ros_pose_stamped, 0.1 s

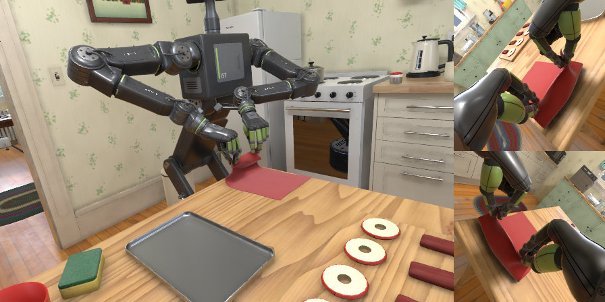R 308 -255 78, 19 12 -98, 83 51 22, 0, tips 15 38 125, 25 48 125, 6 49 127, -10 43 56, -22 42 51. L 310 -144 77, 19 -11 -98, -84 50 -22, 0, tips 17 -37 124, 25 -49 125, 5 -45 124, -10 -43 56, -22 -42 51. Camera 895 -858 383, -68 67 -31, 72 68 -10
right_pose: {position: {x: 0.3077, y: -0.2546, z: 0.0779}, orientation: {x: 0.486, y: 0.867, z: 0.097, w: 0.054}}
right_gripper: {position: 0.0000}
right_thumb: {thumb_x: 0.0151, thumb_y: 0.0377, thumb_z: 0.1253}
right_index: {index_x: 0.0248, index_y: 0.0482, index_z: 0.1250}
right_middle: {middle_x: 0.0064, middle_y: 0.0490, middle_z: 0.1267}
right_ring: {ring_x: -0.0100, ring_y: 0.0429, ring_z: 0.0561}
right_little: {little_x: -0.0217, little_y: 0.0417, little_z: 0.0512}
left_pose: {position: {x: 0.3102, y: -0.1437, z: 0.0767}, orientation: {x: -0.490, y: 0.865, z: -0.093, w: 0.055}}
left_gripper: {position: 0.0000}
left_thumb: {thumb_x: 0.0170, thumb_y: -0.0374, thumb_z: 0.1245}
left_index: {index_x: 0.0247, index_y: -0.0491, index_z: 0.1252}
left_middle: {middle_x: 0.0048, middle_y: -0.0452, middle_z: 0.1240}
left_ring: {ring_x: -0.0097, ring_y: -0.0433, ring_z: 0.0557}
left_little: {little_x: -0.0217, little_y: -0.0417, little_z: 0.0508}

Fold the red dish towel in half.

right_pose: {position: {x: 0.3077, y: -0.2548, z: 0.0780}, orientation: {x: 0.486, y: 0.867, z: 0.097, w: 0.055}}
right_thumb: {thumb_x: 0.0168, thumb_y: 0.0556, thumb_z: 0.1192}
right_index: {index_x: 0.0216, index_y: 0.0414, index_z: 0.1228}
right_middle: {middle_x: 0.0055, middle_y: 0.0391, middle_z: 0.1215}
right_ring: {ring_x: -0.0102, ring_y: 0.0432, ring_z: 0.0559}
right_little: {little_x: -0.0212, little_y: 0.0409, little_z: 0.0514}
left_pose: {position: {x: 0.3099, y: -0.1438, z: 0.0781}, orientation: {x: -0.489, y: 0.866, z: -0.092, w: 0.054}}
left_thumb: {thumb_x: 0.0165, thumb_y: -0.0516, thumb_z: 0.1196}
left_index: {index_x: 0.0219, index_y: -0.0413, index_z: 0.1231}
left_middle: {middle_x: 0.0050, middle_y: -0.0402, middle_z: 0.1212}
left_ring: {ring_x: -0.0099, ring_y: -0.0436, ring_z: 0.0555}
left_little: {little_x: -0.0211, little_y: -0.0414, little_z: 0.0511}
